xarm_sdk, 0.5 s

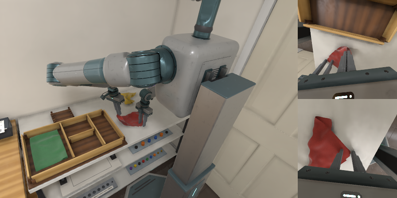R 382 -50 4, -1 1 -100, -99 -17 1, 34. L 490 89 82, -9 -19 -98, 93 32 -15, 2. Base. Camera -319 550 855, 62 -56 -56, -60 -79 12
right.set_servo_cartesian([382.4, -50.1, 3.7, 179.7, 0.4, -80.4])
right.set_gripper_position(225)
left.set_servo_cartesian([490.3, 89.2, 81.8, -171.1, 8.7, 110.4])
left.set_gripper_position(11)
base.move(0.0, 0.0, 0.0)

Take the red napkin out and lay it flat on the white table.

right.set_servo_cartesian([382.5, -50.9, 0.9, 179.9, 0.5, -80.4])
right.set_gripper_position(171)
left.set_servo_cartesian([490.4, 89.1, 81.7, -171.1, 8.6, 110.4])
left.set_gripper_position(10)
base.move(0.0, 0.1, 0.0)
